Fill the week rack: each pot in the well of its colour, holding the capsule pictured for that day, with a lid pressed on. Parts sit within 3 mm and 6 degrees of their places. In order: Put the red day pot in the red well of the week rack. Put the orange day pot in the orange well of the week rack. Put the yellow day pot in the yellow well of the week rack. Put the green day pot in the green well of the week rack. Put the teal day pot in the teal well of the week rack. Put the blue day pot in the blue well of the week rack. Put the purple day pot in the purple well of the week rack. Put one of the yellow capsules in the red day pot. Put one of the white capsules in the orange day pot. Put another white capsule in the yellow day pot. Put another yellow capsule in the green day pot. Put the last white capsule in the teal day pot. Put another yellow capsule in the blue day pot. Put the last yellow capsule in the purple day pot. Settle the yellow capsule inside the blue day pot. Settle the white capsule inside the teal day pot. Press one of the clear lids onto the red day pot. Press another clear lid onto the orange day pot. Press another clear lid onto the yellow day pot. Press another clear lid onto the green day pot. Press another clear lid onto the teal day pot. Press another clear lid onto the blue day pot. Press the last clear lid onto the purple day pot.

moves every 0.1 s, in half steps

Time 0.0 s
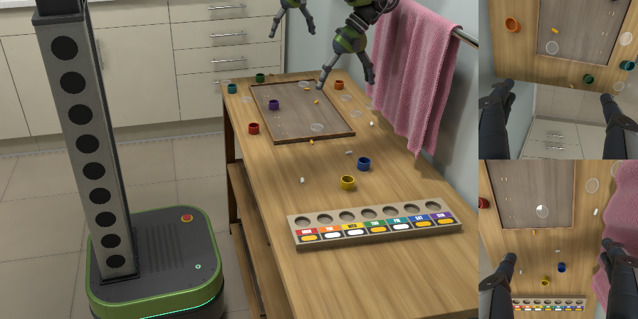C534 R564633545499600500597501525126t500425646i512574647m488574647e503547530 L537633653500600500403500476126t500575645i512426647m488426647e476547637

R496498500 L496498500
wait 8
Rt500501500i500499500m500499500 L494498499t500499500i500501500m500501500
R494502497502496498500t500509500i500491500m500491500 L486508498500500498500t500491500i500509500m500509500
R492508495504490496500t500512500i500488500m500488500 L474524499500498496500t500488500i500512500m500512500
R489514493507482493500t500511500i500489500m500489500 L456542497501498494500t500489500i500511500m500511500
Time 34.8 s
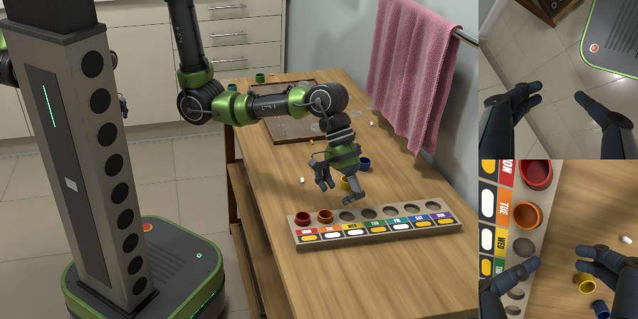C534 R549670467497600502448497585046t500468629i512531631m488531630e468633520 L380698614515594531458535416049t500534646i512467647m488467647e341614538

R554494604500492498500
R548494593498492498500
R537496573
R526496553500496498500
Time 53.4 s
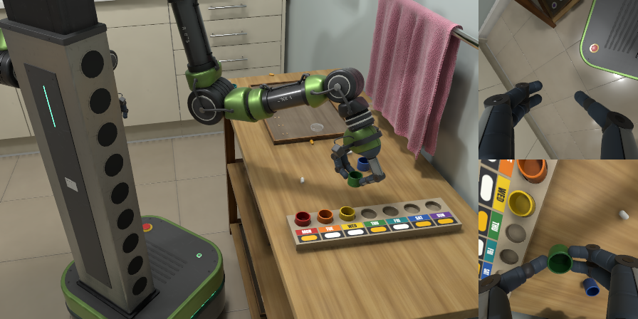C534 R561665470498600503438497578026t500479630i512521630m488522630e474632519 L380698614515594531458535416049t500534646i512467647m488467647e342614538

R532510378498500500500
R526510405498498500500
R520506430
R511504457
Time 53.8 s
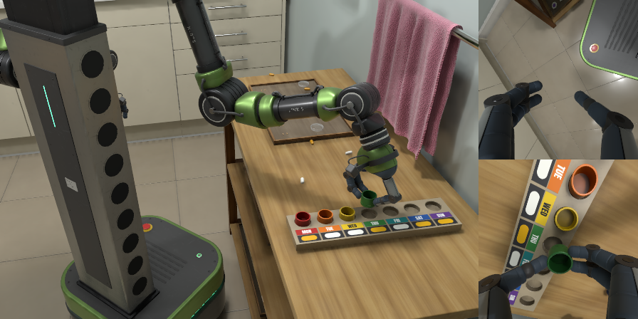C534 R565667456498600502438497578026t500479630i512521630m488522630e482629511 L380698613515594531458535416049t500534646i512467647m488467647e342614538

hold
hold
hold
hold
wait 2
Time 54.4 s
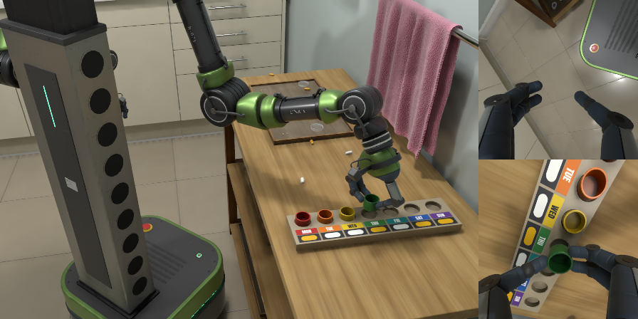C534 R566667454498600502438498578026t500479630i512521630m488522630e484629510 L380698613515594531458535416049t500534646i512467647m488467647e342614538

R499496504
hold
hold
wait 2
R498510502
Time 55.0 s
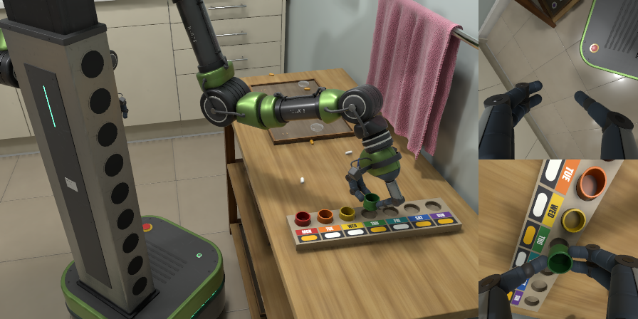C534 R566667454498600502437498578026t500479630i512521630m488522630e484629510 L380698613515594531458535416049t500534646i512467647m488467647e342614538

R496522501
R496528501
R496528499
R498524500
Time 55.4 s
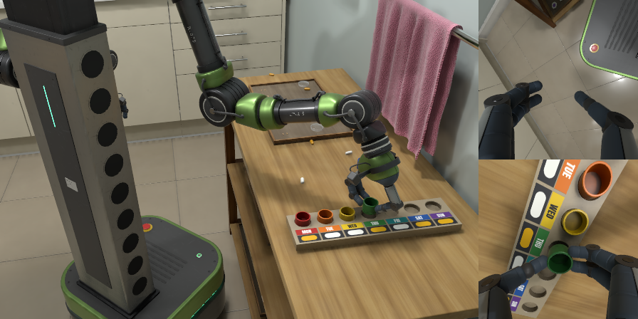C534 R566670454498600502437498578026t500479630i512521630m488522630e483629511 L380698613515594531458535416049t500534646i512467647m488467647e342614538

R498522500
R498518500
R498514502t500504499i500497499m500497499
Rt500501500i500499500m500499500
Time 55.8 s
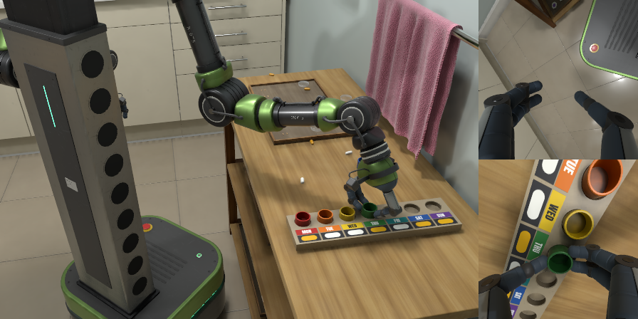C534 R565673454498600502437498578026t500479630i512521630m488522630e482629511 L380698613515594531458535416049t500534646i512467647m488467647e342614538

Rt500499500i500501500m500501500
Rt500498500i500502500m500502500
Rt500496500i500503500m500503500
Rt500495500i500504500m500504500
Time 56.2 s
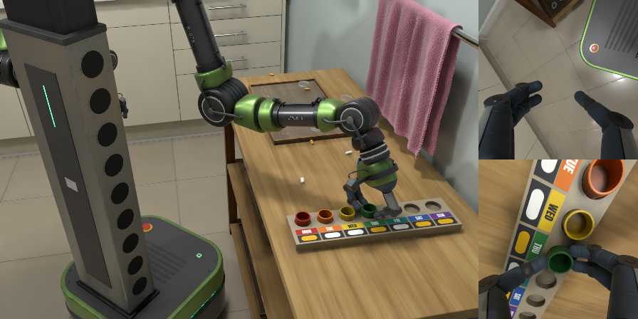C534 R565674454499600502438498578030t500477629i512523631m488524631e482629511 L380698613515594531458535416049t500534646i512467647m488467647e342614538

Rt500489500i500508500m500508501
Rt500489500m500505500
Rt500490500
Rt500493500
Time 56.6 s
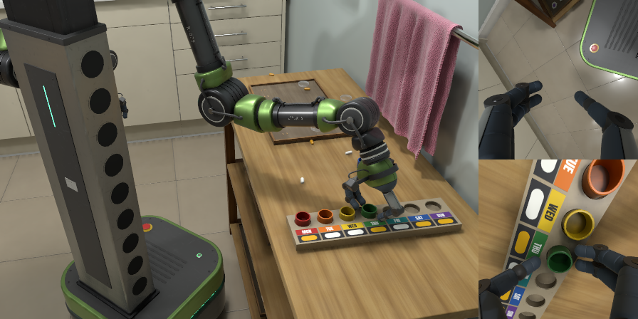C534 R565674454499600502437498578047t500467629i512531631m488530631e482629511 L380698614515594531458535416049t500534646i512467647m488467647e342614538

hold
Rt500498501
R500498500t500500501
Rt500501501
Rt500502501
hold
Rt500502501
Rt500503500
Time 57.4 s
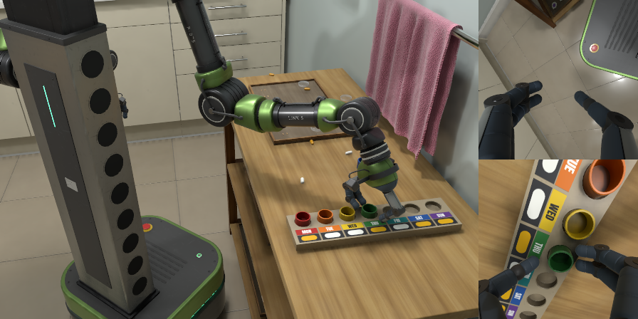C534 R566674454499600502438498578048t500466630i512531631m488530631e482629511 L380698613515594531458535416049t500534646i512467647m488467647e342614538

hold
R498498502
R498492502t500502500
R497482504
R494470511
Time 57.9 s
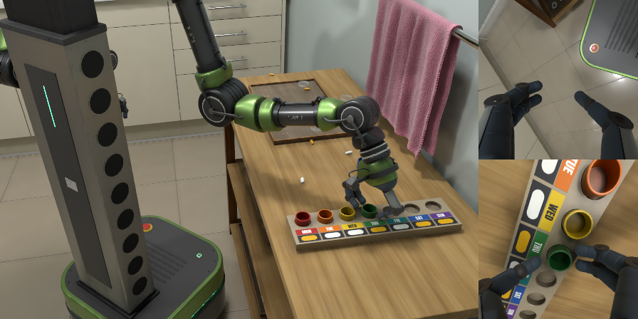C534 R565673454498600502438498578045t500469630i512531631m488530631e482629511 L380698613515594531458535416049t500534646i512467647m488467647e342614538

R488460524500502500500t500499500
R475462553500504500500t500499500
R462470581
R448482609500504500500
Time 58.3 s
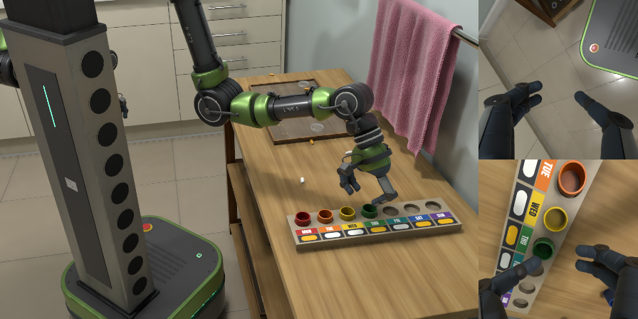C534 R563668460499600502439498579046t500468630i512531631m488531631e479630514 L380698613515594531458535416049t500534646i512467647m488467647e342614538

R441490628
R435494639
R432496643
R430498645500496502500
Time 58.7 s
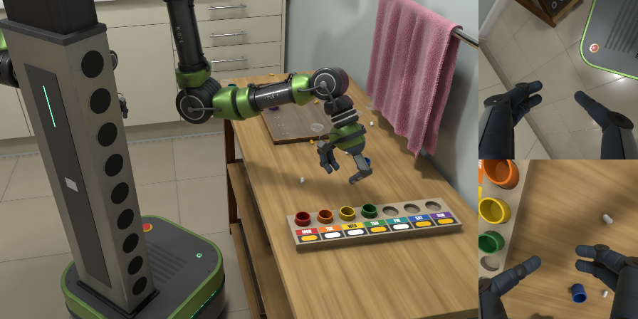C534 R553667482499600501439499580046t500468630i512531631m488531631e466633523 L380698614515594531458535416049t500534646i512467647m488467647e341614538

R432498645500494502500
R432500645502490500500
R432500645502488500500
R432500645502484500500
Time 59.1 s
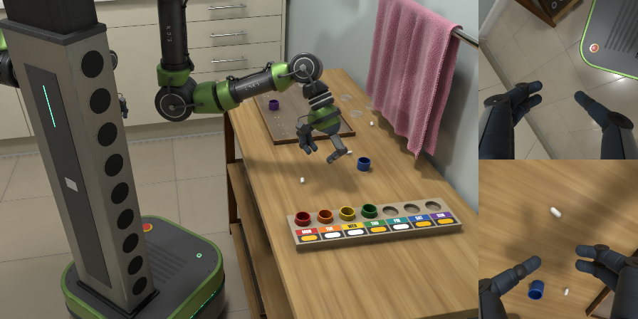C534 R542667504499600501436499577046t500468630i512531631m488531631e451633527 L380698614515594531458535416049t500534646i512467647m488467647e341614538

R432500645502480500500
R432500645502476500500
R432502645502474500500
R432502645502470500500
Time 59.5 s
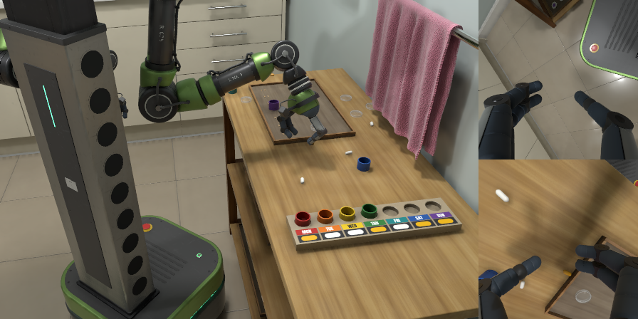C534 R532667526499600500427499568046t500468630i512531631m488531631e439632523 L379698614515594531458535416049t500534646i512467647m488467647e341614538

R432500645502466502500
R432500645502464502500
R431500647504462503500
R431500647504460501500
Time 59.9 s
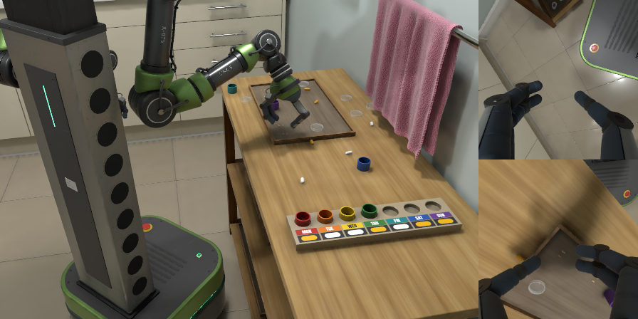C534 R522666548499600500416499554046t500468630i512531631m488531631e437630514 L379698614515594531458535416049t500534646i512467647m488467647e341614538

R431500649504460501500
R431502649502460500500
R431502649502462502500
R431502647502464502500
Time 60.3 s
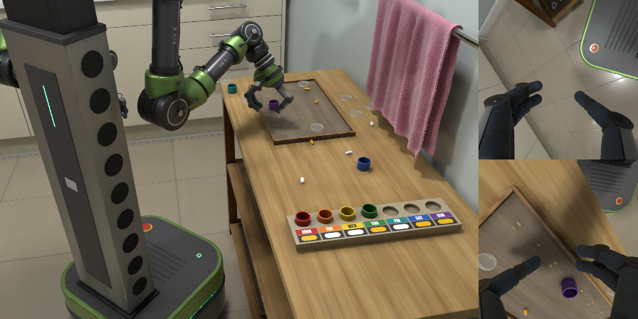C534 R512667570499600500407499536046t500468630i512531631m488531631e445631509 L379698614515594531458535416049t500534646i512467647m488467647e342614538

R433502647504466503500
R431500647504468503500
R431500647502472502500
R431500647502476502500
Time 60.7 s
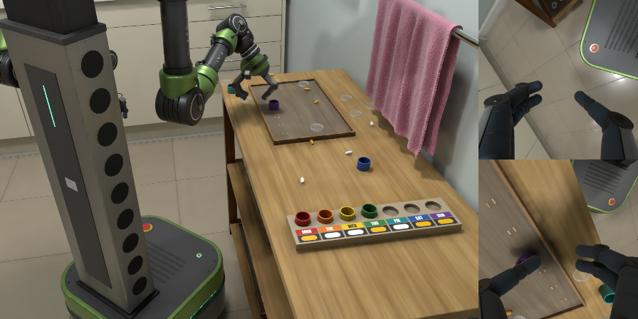C534 R503667589499600500402499522046t500468630i512531631m488531631e454633517 L379698614515594531458535416049t500534646i512467647m488467647e341614538

R431502647502480502500
R431504647502484502500
R434504645502488502500
R438506634
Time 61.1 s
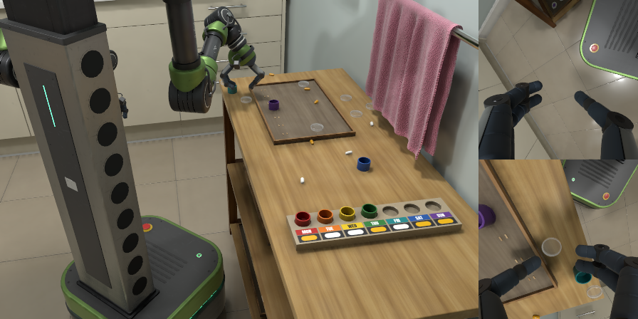C534 R493667611499600500401499512046t500468630i512531631m488531631e459633532 L379698614515594531458534416049t500534646i512467647m488467647e341614538

R446508617502494502500
R457508590
R467506566
R479502539
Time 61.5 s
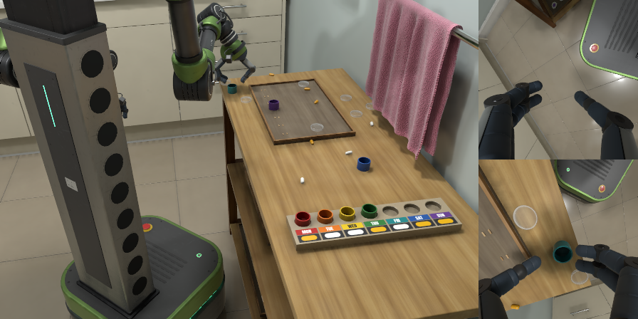C534 R485669628498600500401498510046t500468630i512531631m488531631e460631545 L379698614515594531458534416049t500534646i512467647m488467647e341614538

hold
R497500506500500500500
hold
R500500500
hold
R500502500
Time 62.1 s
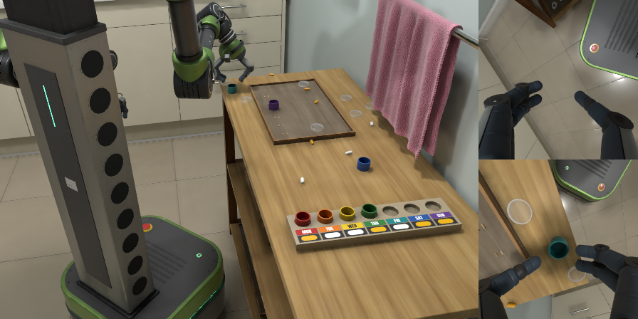C534 R484669630498600500401498510046t500468630i512531631m488531631e460631548 L379698614515594531458534416049t500534646i512467647m488467647e342614538

R498514498
R499526496
R499536496
R499538496
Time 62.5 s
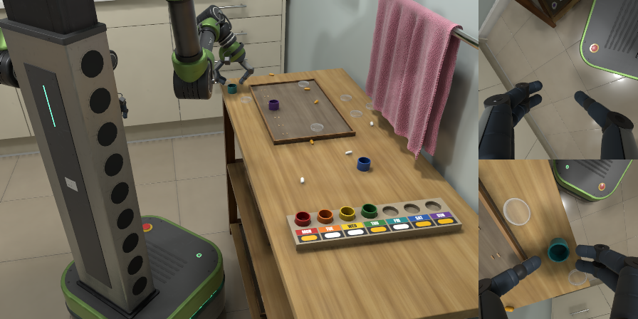C534 R484672630498600500401498510046t500468630i512531631m488531631e460631547 L379698614515594531458534416049t500534646i512467647m488467647e342614538

R498532498
R498522498
hold
R500506498
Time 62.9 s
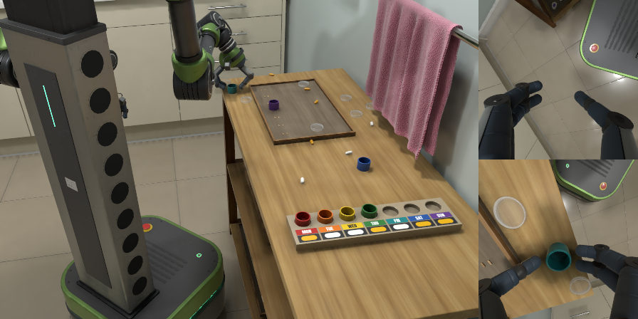C534 R484676629498600500401498510046t500468630i512531631m488531631e460631546 L379698614515594531458534416049t500534646i512467647m488467647e342614538

hold
Rt500504500i500496500m500496500
Rt500505500i500495500m500495500
Rt500505500i500495500m500495500
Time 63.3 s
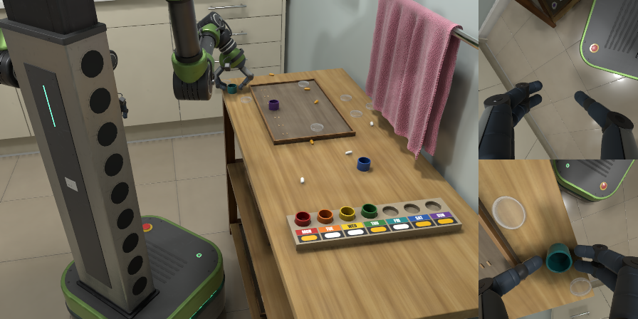C534 R484677629498600500401498510040t500471630i512529631m488528631e460631546 L379698614515594531458534416049t500534646i512467647m488467647e342614538

Rt500505500i500495500m500495500
Rt500505500i500495500m500495500
Rt500505500i500495500m500495500
Rt500505500i500495500m500495500
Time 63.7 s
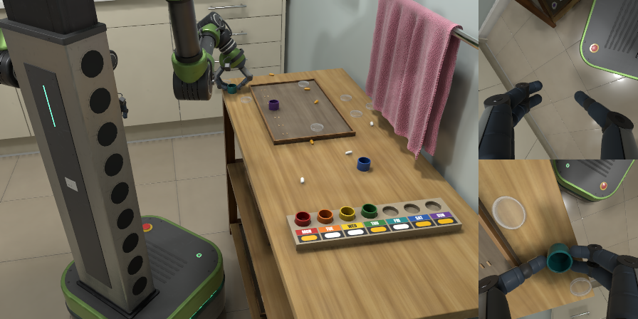C534 R484677629498600500401498510029t500477630i512523631m488522631e460631546 L379698614515594531458534416049t500534646i512467647m488467647e342614538

Rt500501500i500495500m500495500
Rt500502499i500499499m500499499
Rt500504497i500498498m500498498
Rt500507496i500497498m500497498
hold
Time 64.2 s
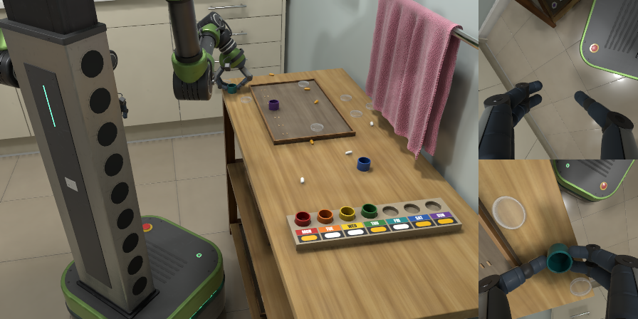C534 R484677629498600500401498510026t500478629i512522630m488521630e460631546 L379698614515594531458534416049t500534646i512467647m488467647e342614538

R500498500
R498492500t500505498i500496498m500496498
R498486498
R501476496
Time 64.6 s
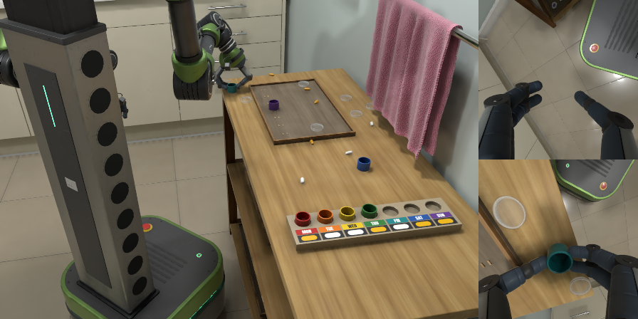C534 R484676630498600500401498510026t500479628i512522630m488521630e460631546 L379698614515594531458534416049t500534646i512467647m488467647e342614538

R503468492
R511460482
R520454467
R532454440
